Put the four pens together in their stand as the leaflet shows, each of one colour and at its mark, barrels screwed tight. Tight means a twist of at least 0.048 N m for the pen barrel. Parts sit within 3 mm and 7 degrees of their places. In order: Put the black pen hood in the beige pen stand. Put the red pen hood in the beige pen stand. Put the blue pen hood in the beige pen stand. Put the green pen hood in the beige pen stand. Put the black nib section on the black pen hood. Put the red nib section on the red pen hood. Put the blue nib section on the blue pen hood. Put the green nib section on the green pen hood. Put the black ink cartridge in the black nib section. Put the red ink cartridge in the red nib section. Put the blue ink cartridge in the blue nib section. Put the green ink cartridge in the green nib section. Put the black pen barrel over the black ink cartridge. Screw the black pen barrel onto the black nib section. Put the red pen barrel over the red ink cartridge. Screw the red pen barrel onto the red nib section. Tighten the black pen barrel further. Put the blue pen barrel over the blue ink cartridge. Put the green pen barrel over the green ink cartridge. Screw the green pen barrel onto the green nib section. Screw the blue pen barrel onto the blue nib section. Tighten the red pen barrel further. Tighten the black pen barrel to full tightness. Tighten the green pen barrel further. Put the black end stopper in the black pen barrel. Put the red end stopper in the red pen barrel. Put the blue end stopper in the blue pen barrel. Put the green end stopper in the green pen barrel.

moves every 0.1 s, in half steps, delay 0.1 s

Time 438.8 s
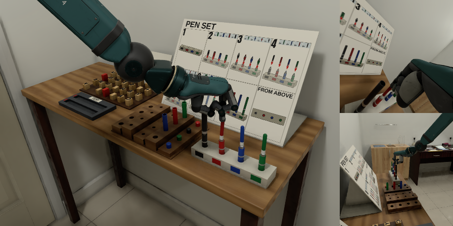C529 R526581391534594510594466500000t521543580i518544623m506543575e420479376

R498522501i499502501
Ri499503501
hold
Ri499500500
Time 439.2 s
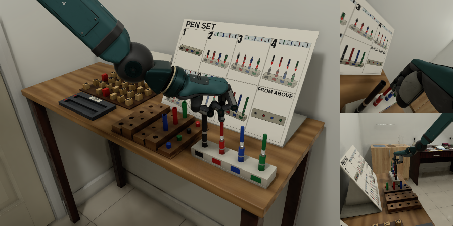C529 R526581391534594510594466500000t521543580i518544623m506543575e420479376

hold
hold
Ri499502501
R502524499
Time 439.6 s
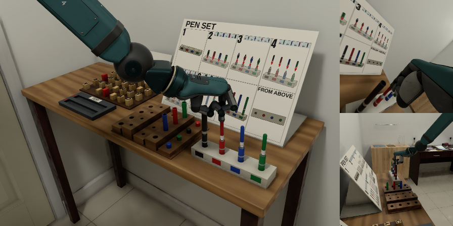C529 R526581391534594510594466500000t521543580i518544623m506543575e420479376

R502526499i499503501
hold
Ri499503501
Ri499503501
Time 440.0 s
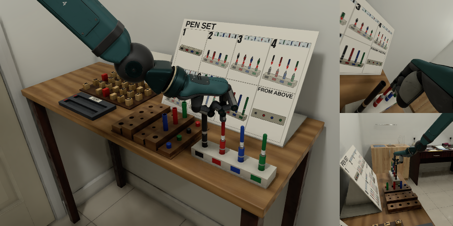C529 R526581391534593510594466500000t521544580i517546624m506543575e420479376

Ri499503501
hold
hold
R497528499
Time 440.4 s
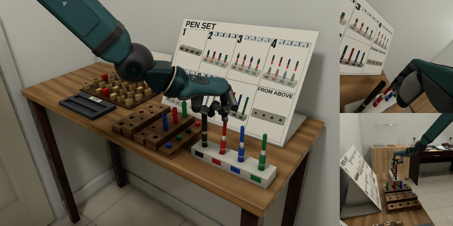C529 R526581391534593510594465500000t521544580i517550625m506543575e420479376

R495530498i500498499
R496532497500500504500
Ri500498499
Ri501493498
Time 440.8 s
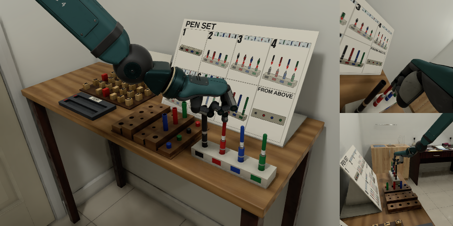C529 R526581391535593510594465500000t521544580i517551625m506543575e421479376

Ri501494498
Ri501494498
Ri500498499
Ri499503501
